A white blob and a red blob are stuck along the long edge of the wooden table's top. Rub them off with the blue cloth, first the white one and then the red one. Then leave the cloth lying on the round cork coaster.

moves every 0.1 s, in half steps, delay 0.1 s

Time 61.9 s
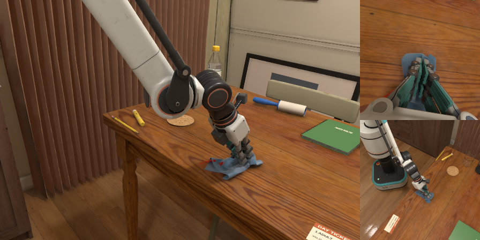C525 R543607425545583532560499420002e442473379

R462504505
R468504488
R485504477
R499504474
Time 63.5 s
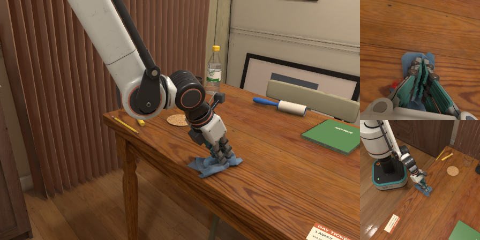C525 R530607423544583533560500420002e438468379

hold
hold
R501482496
R501456496
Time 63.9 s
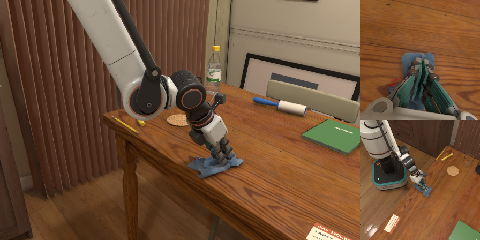C525 R530606423544583533560500420002e438467379

R496428499
R493410502
R482410515501498498500
R469422533503496499500
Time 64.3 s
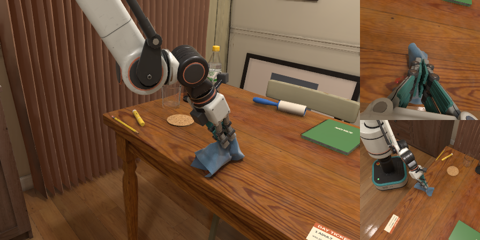C525 R529589424544584533560500420002e429455376

R451448552503490499500
R437474566500482500500
R433488573500482500500
R431492571502484501500
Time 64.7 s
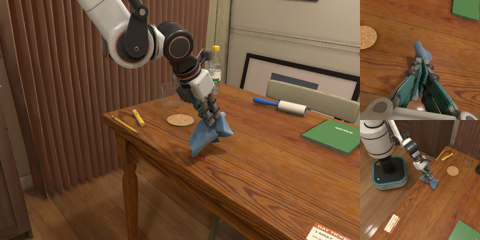C525 R517582438541583537568499427002e420449380

R435492566502484501500
R442492560500484500500
R455494547500488500500
R469494531502492501500
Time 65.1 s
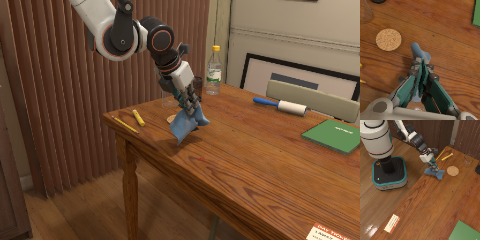C525 R505581451537583541575499434002e416447385

R484496515
R493496502
hold
hold
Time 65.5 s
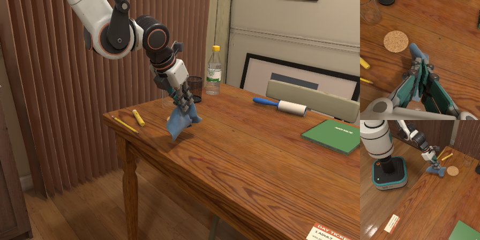C525 R503581453536583543576500436002e415447386

hold
hold
hold
hold
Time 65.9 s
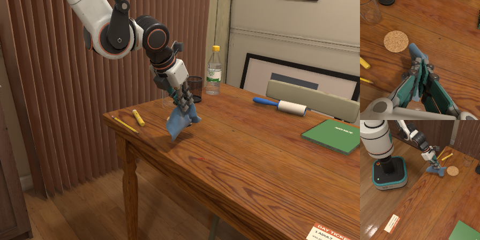C525 R503581453536583543576500436002e415447386

hold
hold
hold
hold
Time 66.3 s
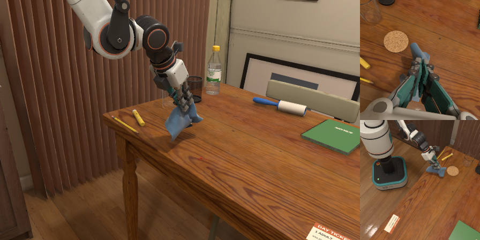C525 R503581453536583543576500436002e415447386

hold
hold
hold
R506500479500504500500
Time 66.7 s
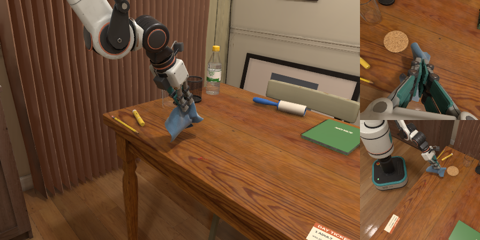C525 R503581453536583543576500436002e415447386

R514506456500508500500
R522510436500512500500
R528512423500516500500
R529514415498520499500
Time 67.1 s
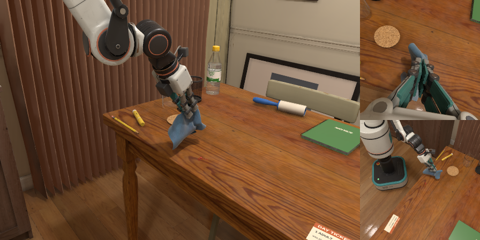C525 R508584440539583540570501429002e418447382

R529516415498520499500
R525528426500516500500
R519542443500514500500
R510556467
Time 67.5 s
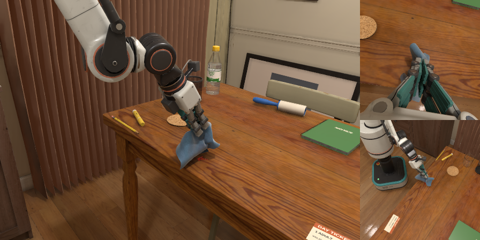C525 R513591425544583534561501421002e424451378

R502564488
R499560497
R496550500
R494530504
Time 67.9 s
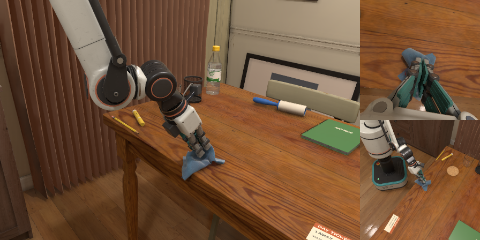C525 R514605423545583534560500420002e432461381

R493510506
R492502499
R491504490
R497504484
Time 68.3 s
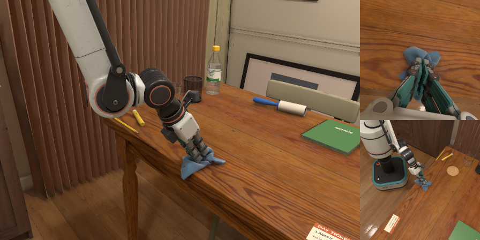C525 R512607423545583533560500420002e433463381

R504504482
R514506490
R519506501
R515506512
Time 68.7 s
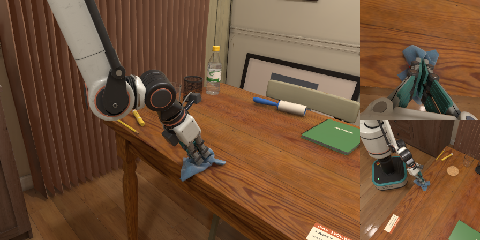C525 R514607422544583533560500420002e434463380

R507506522
R494506523
R481506516
R475506499
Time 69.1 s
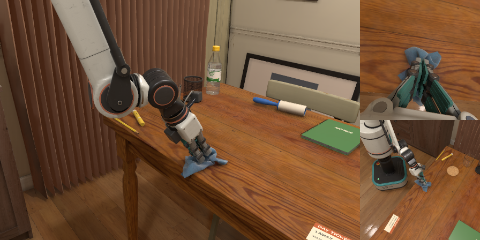C525 R514607425545583533560499420002e434463382

R478504483
R493504474
R507504475
R511504500499494502500
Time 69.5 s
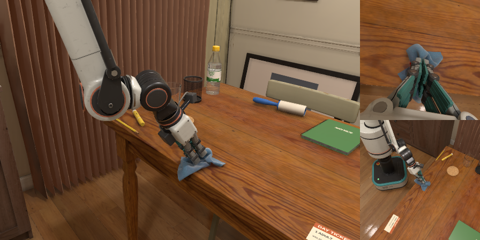C525 R512607421544583534560500420002e434463380

R507504528500488500500
R505504544501486498500
R503504544501486498500
R502504529
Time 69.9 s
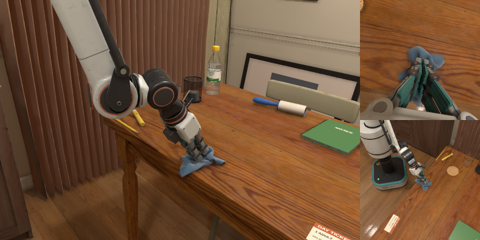C525 R513607428541584536567499426002e434464382

hold
hold
R499504504502498501500
hold
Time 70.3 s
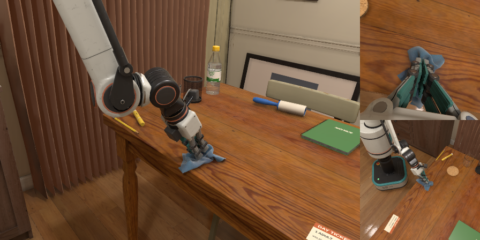C525 R513607429541584537568499427002e434464383

hold
R500500504
R500482504
R499460502
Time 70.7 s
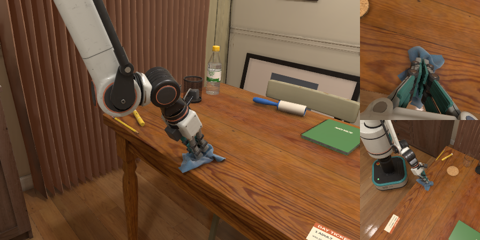C525 R514606430540584537569500427002e433463383

R496432499
R494414500
R484410509
R471416521503498499500
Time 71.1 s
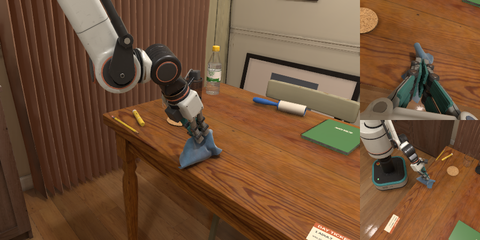C525 R512590431540584537569500427002e423451379

R450440537501492498500
R433462548500486500500
R424476555500484500500
R422482554500486500500
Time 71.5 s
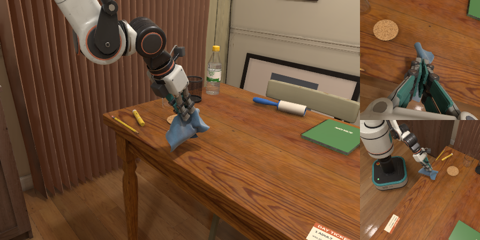C525 R499580441537584540574499433002e413443381

R426484551499486502500
R434486546499488502500
R451488535501490503500
R466490522502494501500
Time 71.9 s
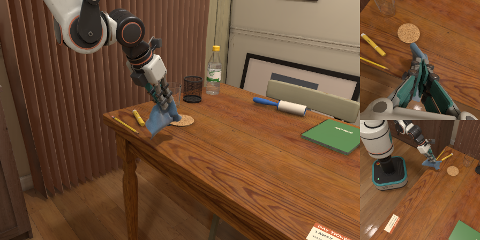C525 R485578451533584543580500440002e406440384

R481494510500496500500
R493496502500498500500
hold
hold
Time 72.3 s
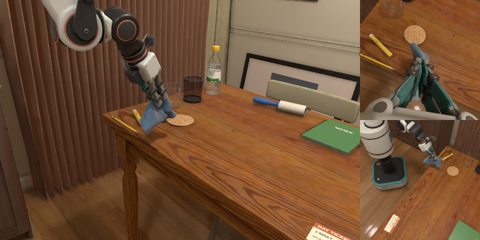C525 R483577453532584544581500441002e405439384

hold
hold
hold
hold
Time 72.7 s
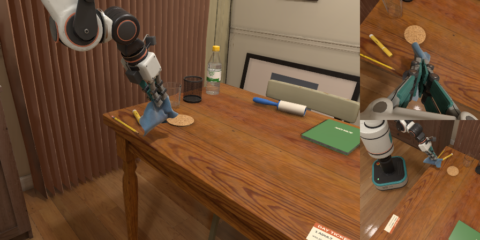C525 R483577452532584544581500441002e405439384

hold
hold
hold
hold
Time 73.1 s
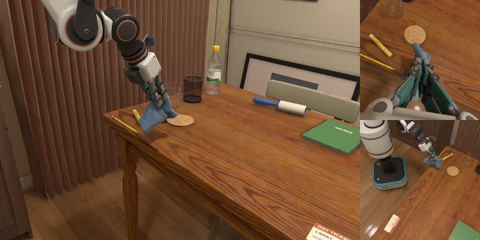C525 R483577452532584543581500441002e405439384

hold
hold
hold
R514502484500506500500
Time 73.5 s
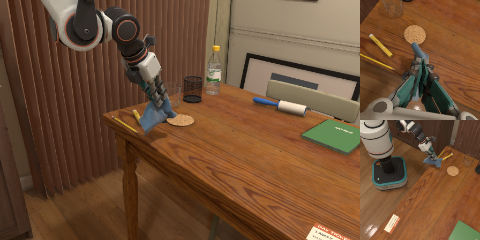C525 R483577452532584543581500441002e405439384

R532510465500512500500
R550518450503516499500
R563522440501520498500
R569524434501524498500
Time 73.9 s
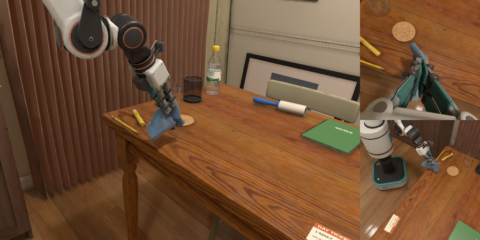C525 R494582443537584540573500432002e412443382

R567524435501524498500
R560532441501522498500
R550542452498518499500
R527558472498510499500
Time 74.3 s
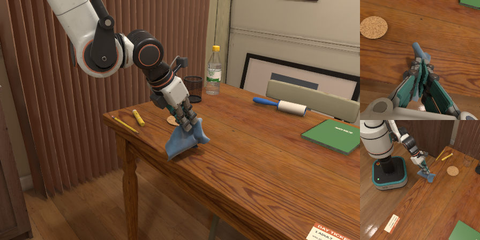C525 R508590430544583534561500421002e421449380

R509568488
R499566497500502500500
R498554499
R496532505
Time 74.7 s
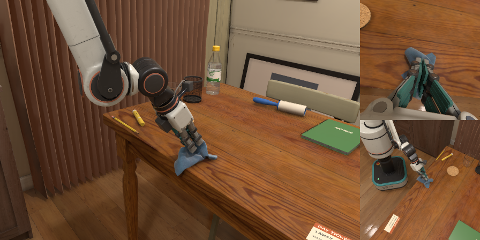C525 R509605429545583533560500420002e430460384

R493516508
R487508500
R487506489
R496506482
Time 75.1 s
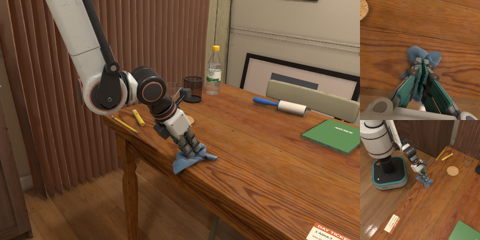C525 R507607429545583533560500420002e431462385

R508506479
R519506488
R526506499
R520506514
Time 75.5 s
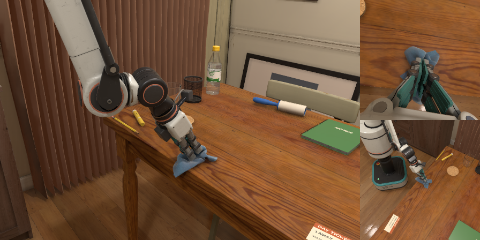C525 R510607427544584533560500420002e432463384

R509506527
R493506530501494498500
R479506528503486499500
R471506528504484500500
